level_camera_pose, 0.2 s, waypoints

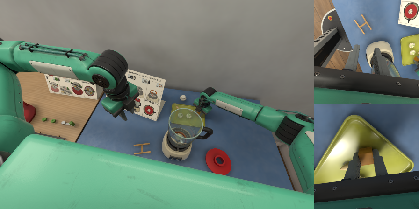R 293 746 448, 0 100 0, 62 0 -79, 25. L -112 400 239, 2 100 0, 60 -1 80, 28. Base. Head 12 54. Camera 1568, 0 82 58, 100 0 0
R573686362500600500562500421025 L472600310502600500560499580028 B500500500 E500500

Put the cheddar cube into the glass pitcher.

R574683362500600500562500421023 E501500
